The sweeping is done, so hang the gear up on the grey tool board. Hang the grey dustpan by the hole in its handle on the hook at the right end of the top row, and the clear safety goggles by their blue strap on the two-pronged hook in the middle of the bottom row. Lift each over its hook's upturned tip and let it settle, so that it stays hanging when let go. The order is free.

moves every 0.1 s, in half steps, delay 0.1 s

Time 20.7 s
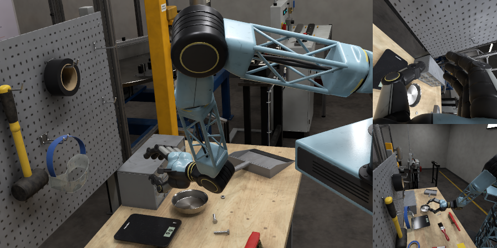C521 R459659574434524571520415548043t500467675i530533678m500533678r470533678e498537478

R536508556468524503500t500498500i500500501r500500501
R536508554467524505500
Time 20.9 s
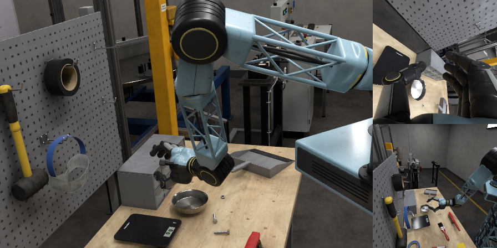C521 R462660579438530573524419554043t500467675i530533678m500533678r470533678e499534482

R538508555467524505500
R538508555467524505500t500499501e526456570
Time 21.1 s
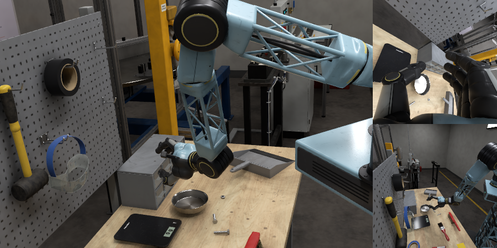C521 R465661585444537574531426560044t500465675i530533678m500533678r470533678e501529489

R536508554469526508500
R535510552469526508500
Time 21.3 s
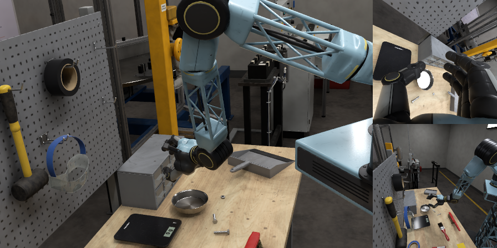C521 R469662590449544574538434565044t500465676i530533679m500533678r470533679e504524497

R535510552471526508500
R536510554471526508500
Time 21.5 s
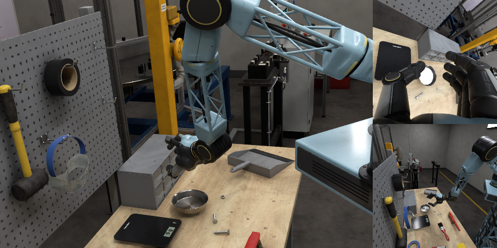C521 R474664597456551574549445568045t500465676i530533679m500533678r470533679e508519508

R537510552471526508500
R535510552470526510500
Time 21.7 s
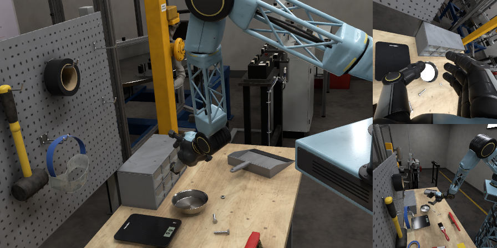C521 R477665601460556572555452568045t500465676i530533679m500533678r470533679e510517512

R534510554470526510500
R536512554471526508500
